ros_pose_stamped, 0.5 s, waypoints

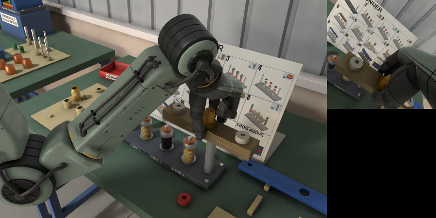R 539 78 205, 0 0 -100, 77 63 0, 37, tips 20 26 149, 31 82 150, 9 83 150, -13 52 67. Base. Camera 341 -407 597, 16 81 -56, 98 -20 -1
pose: {position: {x: 0.5388, y: 0.0782, z: 0.2054}, orientation: {x: -0.428, y: -0.904, z: -0.001, w: 0.003}}
gripper: {position: 0.0371}
thumb: {thumb_x: 0.0199, thumb_y: 0.0264, thumb_z: 0.1487}
index: {index_x: 0.0312, index_y: 0.0825, index_z: 0.1500}
middle: {middle_x: 0.0087, middle_y: 0.0828, middle_z: 0.1501}
ring: {ring_x: -0.0134, ring_y: 0.0516, ring_z: 0.0674}
base: {forward: 0.0000, left: 0.0000, turn_left: 0.000}

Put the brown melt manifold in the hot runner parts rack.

pose: {position: {x: 0.6083, y: -0.0054, z: 0.1832}, orientation: {x: -0.431, y: -0.902, z: 0.003, w: -0.004}}
gripper: {position: 0.0229}
thumb: {thumb_x: 0.0255, thumb_y: 0.0759, thumb_z: 0.1277}
index: {index_x: 0.0279, index_y: 0.0571, index_z: 0.1411}
middle: {middle_x: 0.0071, middle_y: 0.0594, middle_z: 0.1396}
ring: {ring_x: -0.0134, ring_y: 0.0511, ring_z: 0.0675}
base: {forward: 0.0001, left: 0.0000, turn_left: 0.001}
